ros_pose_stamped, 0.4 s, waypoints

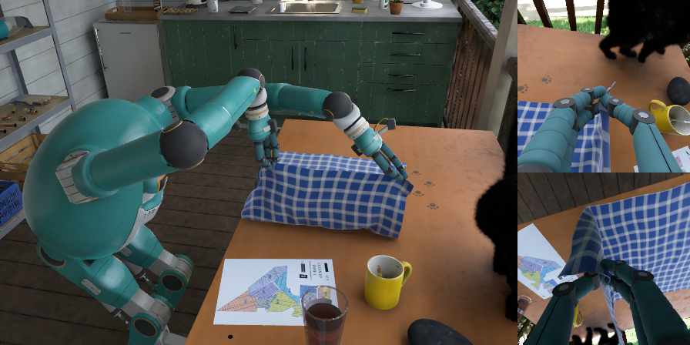R 490 13 193, 17 3 -98, 19 98 6, 0, tips 0 -3 145, 12 3 147, -12 4 147. L 825 5 196, 70 -14 -70, -6 -99 13, 0, tips 0 3 145, 12 -5 148, -12 -2 146. Camera 736 -1013 783, -22 83 -50, 97 24 -4
right_pose: {position: {x: 0.4901, y: 0.0127, z: 0.1926}, orientation: {x: 0.097, y: 0.991, z: 0.023, w: 0.085}}
right_gripper: {position: 0.0000}
right_thumb: {thumb_x: 0.0000, thumb_y: -0.0032, thumb_z: 0.1453}
right_index: {index_x: 0.0115, index_y: 0.0035, index_z: 0.1467}
right_middle: {middle_x: -0.0115, middle_y: 0.0035, middle_z: 0.1467}
left_pose: {position: {x: 0.8245, y: 0.0050, z: 0.1955}, orientation: {x: 0.923, y: -0.004, z: 0.378, w: 0.073}}
left_gripper: {position: 0.0000}
left_thumb: {thumb_x: 0.0000, thumb_y: 0.0026, thumb_z: 0.1449}
left_index: {index_x: 0.0115, index_y: -0.0046, index_z: 0.1478}
left_middle: {middle_x: -0.0115, middle_y: -0.0017, middle_z: 0.1459}

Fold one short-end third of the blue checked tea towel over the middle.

right_pose: {position: {x: 0.4881, y: 0.0722, z: 0.1371}, orientation: {x: 0.173, y: 0.981, z: 0.015, w: 0.081}}
right_thumb: {thumb_x: 0.0000, thumb_y: 0.0262, thumb_z: 0.1251}
right_index: {index_x: 0.0115, index_y: -0.0212, index_z: 0.1323}
right_middle: {middle_x: -0.0115, middle_y: -0.0217, middle_z: 0.1321}
left_pose: {position: {x: 0.8272, y: 0.0642, z: 0.1397}, orientation: {x: 0.944, y: -0.001, z: 0.323, w: 0.062}}
left_thumb: {thumb_x: 0.0000, thumb_y: -0.0265, thumb_z: 0.1245}
left_index: {index_x: 0.0115, index_y: 0.0235, index_z: 0.1312}
left_middle: {middle_x: -0.0115, middle_y: 0.0214, middle_z: 0.1320}
